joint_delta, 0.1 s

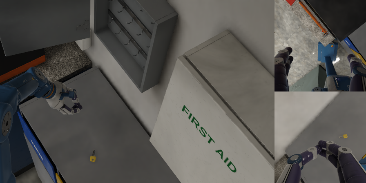R joints 162 -3 117 -49 -44 -141, 513 -346 212, 19 -55 -81, -98 -4 -20, 0, tips 0 -4 144, 12 3 145, -12 3 145. L joints 156 0 49 0 -107 90, 550 224 482, 0 0 -100, 0 -100 0, 126, tips 0 75 145, 12 -74 147, -12 -74 147. Torso joints 755. Camera -137 -540 1502, 51 -1 -86, 17 -98 11

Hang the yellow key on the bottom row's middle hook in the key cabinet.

R496526501492490533500t500494500i500507500m500507500 L499499499500499500500
